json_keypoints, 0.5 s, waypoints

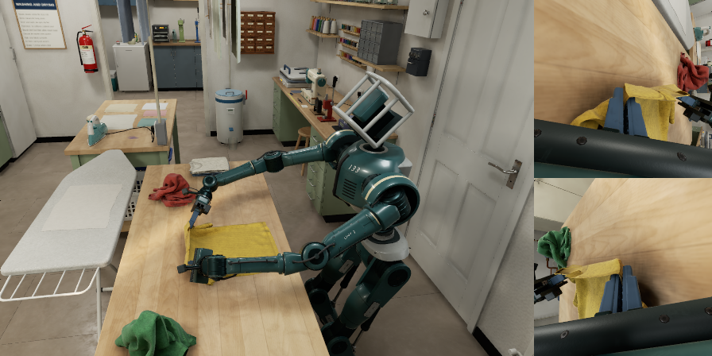R 719 -126 922, 45 72 -53, 22 -66 -72, 3. L 716 121 922, 45 -72 -53, -21 -66 72, 3. Base. Camera 639 1154 1790, -16 -88 -46, -99 17 2
{"right": {"points": [665.0, -212.9, 984.9, 716.1, -118.8, 929.6, 721.1, -133.7, 913.5]}, "left": {"points": [662.2, 207.4, 986.1, 713.7, 113.9, 930.4, 718.5, 128.8, 914.2]}, "base": [0.0, 0.0, 0.000]}

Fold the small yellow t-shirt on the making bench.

{"right": {"points": [664.2, -212.2, 983.2, 716.1, -119.5, 926.5, 721.1, -133.0, 912.6]}, "left": {"points": [661.0, 206.8, 984.0, 713.5, 114.2, 927.6, 718.8, 128.5, 912.9]}, "base": [0.0, 0.6, 0.000]}
